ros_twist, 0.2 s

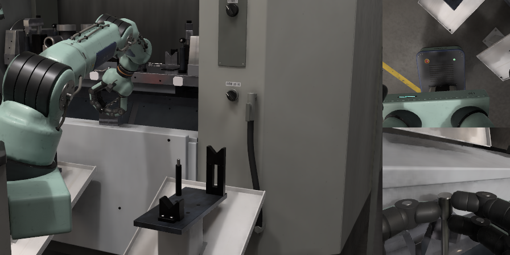R 840 -508 190, 50 33 -80, 47 66 58, 8, tips 0 -18 159, 15 14 160, -15 13 160. L 445 -73 538, 0 0 -100, 0 -100 0, 152, tips 0 92 177, 15 -91 178, -15 -91 178. Camera -1143 -122 556, 92 -34 -21, -34 -94 1

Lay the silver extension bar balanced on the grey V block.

right_twist: {linear: {x: 0.014, y: -0.008, z: -0.033}, angular: {x: 0.00, y: 0.00, z: 0.00}}
right_gripper: {position: 0.000}
right_thumb: {thumb_x: 0.000, thumb_y: 0.000, thumb_z: 0.000}
right_index: {index_x: 0.000, index_y: 0.000, index_z: 0.000}
right_middle: {middle_x: 0.000, middle_y: 0.000, middle_z: 0.000}
left_twist: {linear: {x: 0.000, y: 0.000, z: 0.000}, angular: {x: 0.00, y: 0.00, z: 0.00}}
left_gripper: {position: 0.152}
left_thumb: {thumb_x: 0.000, thumb_y: 0.000, thumb_z: 0.000}
left_index: {index_x: 0.000, index_y: 0.000, index_z: 0.000}
left_middle: {middle_x: 0.000, middle_y: 0.000, middle_z: 0.000}
